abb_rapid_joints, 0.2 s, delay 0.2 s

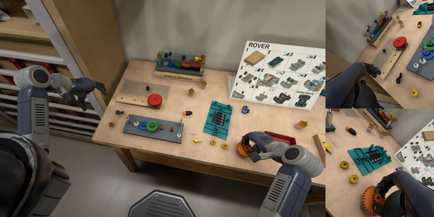R joints -31 -4 57 108 27 -77 -40, 409 -288 49, 0 0 -100, 97 26 0, 18, tips 15 31 124, 24 64 125, 6 64 124, -10 43 56, -22 42 51. L joints 79 37 -51 98 57 -90 -36, 439 387 163, 0 0 -100, -90 43 0, 90, tips 15 6 124, 24 -99 125, 7 -99 125, -10 -40 66, -21 -39 59. Torso joints 655. Base. Head 12 55. Camera 103 16 685, 56 12 -82, 21 -98 0
T_ROB_R: MoveAbsJ [-31.1,-4.0,57.4,107.7,27.0,-76.6,-39.7], vmax, fine, tool0;
T_ROB_R: g_MoveTo 17.7;
T_ROB_R: Set_thumb [15.1,31.3,123.6];
T_ROB_R: Set_index [24.2,64.1,124.8];
T_ROB_R: Set_middle [5.6,63.9,124.4];
T_ROB_R: Set_ring [-10.1,42.6,55.7];
T_ROB_R: Set_little [-21.8,41.9,50.8];
T_ROB_L: MoveAbsJ [79.4,37.3,-50.8,98.2,56.7,-90.4,-36.3], vmax, fine, tool0;
T_ROB_L: g_MoveTo 89.9;
T_ROB_L: Set_thumb [15.1,5.6,124.3];
T_ROB_L: Set_index [23.9,-99.1,125.3];
T_ROB_L: Set_middle [6.8,-99.5,125.0];
T_ROB_L: Set_ring [-10.1,-40.4,66.2];
T_ROB_L: Set_little [-21.4,-38.7,59.5];
Set_torso [654.7];
Set_base [0.0,0.0,0.0];
Set_head [12.0,55.1];

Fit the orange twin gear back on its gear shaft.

T_ROB_R: MoveAbsJ [-30.9,-3.3,57.7,108.2,26.6,-77.7,-39.9], vmax, fine, tool0;
T_ROB_R: g_MoveTo 3.1;
T_ROB_R: Set_thumb [16.6,46.4,118.7];
T_ROB_R: Set_index [22.4,55.8,122.5];
T_ROB_R: Set_middle [5.5,57.2,121.7];
T_ROB_R: Set_ring [-10.6,42.2,56.1];
T_ROB_R: Set_little [-21.4,41.9,50.8];
T_ROB_L: g_MoveTo 90.0;
T_ROB_L: Set_thumb [15.2,5.2,124.3];
T_ROB_L: Set_index [23.8,-99.7,125.4];
T_ROB_L: Set_middle [6.7,-99.7,125.0];
T_ROB_L: Set_ring [-10.2,-40.1,65.9];
T_ROB_L: Set_little [-21.8,-39.5,58.7];
Set_head [11.9,55.0];
